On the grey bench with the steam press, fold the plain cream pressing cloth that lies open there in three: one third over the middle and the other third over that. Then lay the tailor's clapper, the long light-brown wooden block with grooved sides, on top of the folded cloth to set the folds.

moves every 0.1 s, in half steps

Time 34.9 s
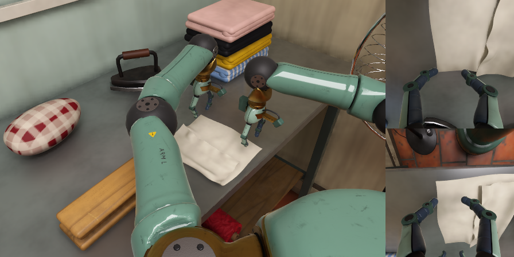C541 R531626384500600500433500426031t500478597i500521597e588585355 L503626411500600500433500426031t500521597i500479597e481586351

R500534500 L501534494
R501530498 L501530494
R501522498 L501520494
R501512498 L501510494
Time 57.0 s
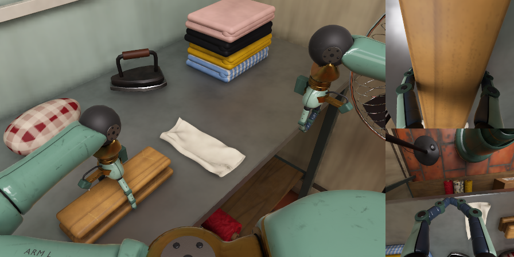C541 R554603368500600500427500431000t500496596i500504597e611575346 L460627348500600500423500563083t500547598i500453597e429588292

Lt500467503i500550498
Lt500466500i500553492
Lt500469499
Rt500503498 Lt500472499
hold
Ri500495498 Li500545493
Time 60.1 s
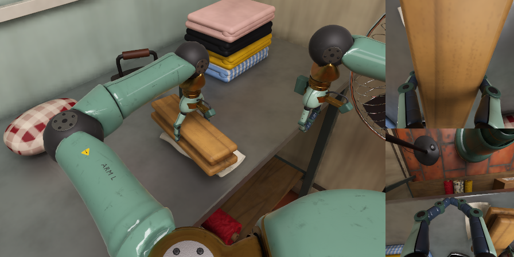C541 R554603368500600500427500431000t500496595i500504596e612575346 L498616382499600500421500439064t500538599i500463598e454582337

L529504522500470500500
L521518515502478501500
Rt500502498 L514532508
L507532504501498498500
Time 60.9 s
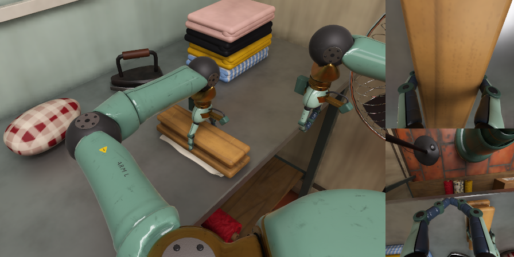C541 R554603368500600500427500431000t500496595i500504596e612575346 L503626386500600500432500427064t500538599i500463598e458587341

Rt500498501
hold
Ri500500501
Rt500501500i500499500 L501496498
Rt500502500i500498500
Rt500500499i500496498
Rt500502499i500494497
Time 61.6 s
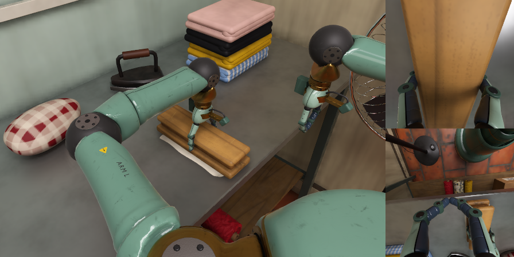C541 R554603368500600500427500431000t500494595i500503596e612575346 L503626386500600500432500427064t500538599i500463598e458587341

Ri500494497 L501496498
hold
Ri500495498
Rt500503499
Lt500473500i500542494
Rt500498501i500501500 L499498497t500487501i500521501
Rt500480505i500520505 Lt500501500i500500501
Rt500464503i500541503 Lt500502500i500498501
Rt500461499i500543499 Lt500503501i500497501
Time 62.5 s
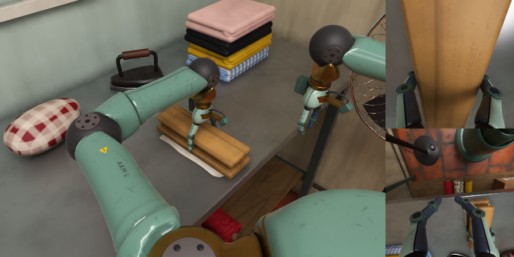C541 R554603368500600500427500431017t500483599i500512600e612575346 L503627386500600500432500427070t500541598i500460598e458587341

Lt500506500i500495501
Lt500506499i500494500
Lt500505498i500495499
Rt500499499
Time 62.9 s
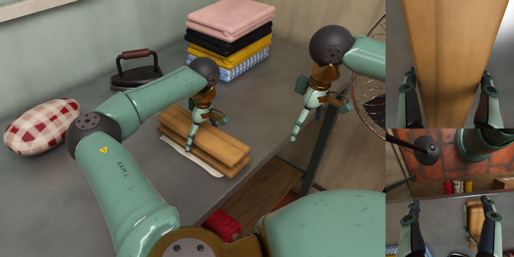C541 R554603368500600500427500431083t500451597i500548597e612575346 L503626386500600500432500427083t500550597i500450597e458587341

hold
Lt500499500
hold
hold
L502474497i500502500
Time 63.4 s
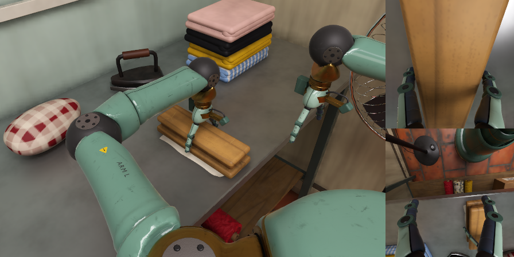C541 R554603368500600500427500431083t500450596i500549597e612575346 L503626386500600500432500427083t500550596i500449596e458587341

L501446494i500502501
L500432484
L499432469
L496434451
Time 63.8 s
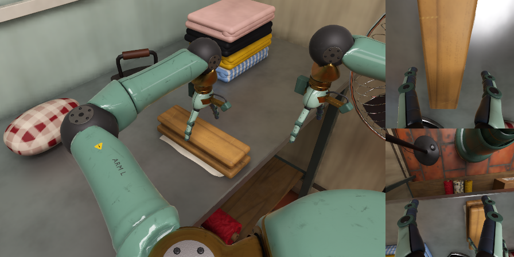C541 R554603368500600500427500431083t500450596i500549597e612575346 L503615384500600500432500427083t500550596i500450597e457581340

L495436437
L497436431e479462473
L498440433e481452470
L498464457
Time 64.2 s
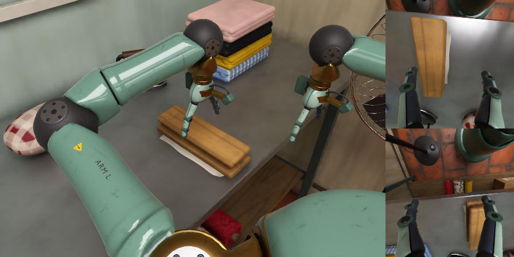C541 R554603368500600500427500431083t500450596i500549597e612575346 L502600369500600500432500427083t500550596i500450597e452573334

L499488486
L501498498
hold
hold
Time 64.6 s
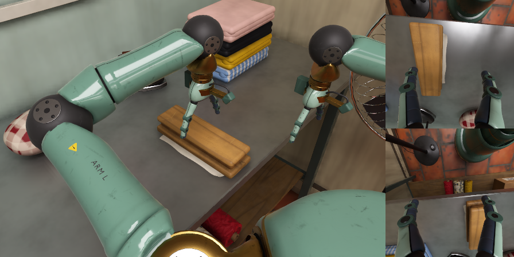C541 R554603368500600500427500431083t500450596i500549597e611575346 L502598367500600500432500427083t500550596i500450597e452572333

hold
hold
hold
hold
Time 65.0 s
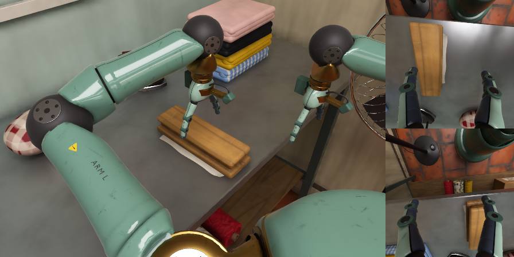C541 R554603368500600500427500431083t500450596i500549597e611575346 L502598367500600500432500427083t500550596i500450597e452572333

hold
hold
hold
hold
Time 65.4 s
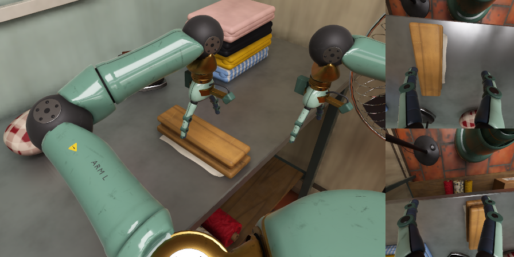C541 R554603368500600500427500431083t500450596i500549597e611575346 L502598367500600500432500427083t500550596i500450597e452572333

done
